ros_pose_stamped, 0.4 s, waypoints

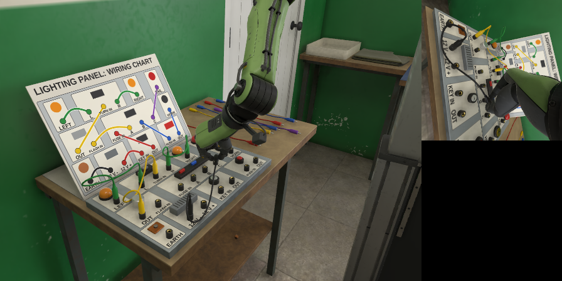R 77 -482 916, -48 -11 -87, 46 -88 -14, 1, tips 15 36 124, 16 58 125, 7 45 62, -10 43 56. Camera 693 -148 1332, -77 -44 -47, -50 87 1
pose: {position: {x: 0.0768, y: -0.4820, z: 0.9159}, orientation: {x: -0.934, y: -0.249, z: 0.255, w: 0.007}}
gripper: {position: 0.0011}
thumb: {thumb_x: 0.0152, thumb_y: 0.0356, thumb_z: 0.1238}
index: {index_x: 0.0160, index_y: 0.0582, index_z: 0.1251}
middle: {middle_x: 0.0068, middle_y: 0.0452, middle_z: 0.0625}
ring: {ring_x: -0.0102, ring_y: 0.0429, ring_z: 0.0555}

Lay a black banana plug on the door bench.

pose: {position: {x: 0.1805, y: -0.4531, z: 0.9811}, orientation: {x: -0.865, y: -0.471, z: 0.174, w: -0.013}}
gripper: {position: 0.0004}
thumb: {thumb_x: 0.0169, thumb_y: 0.0476, thumb_z: 0.1198}
index: {index_x: 0.0179, index_y: 0.0468, index_z: 0.1209}
middle: {middle_x: 0.0068, middle_y: 0.0452, middle_z: 0.0624}
ring: {ring_x: -0.0102, ring_y: 0.0429, ring_z: 0.0554}
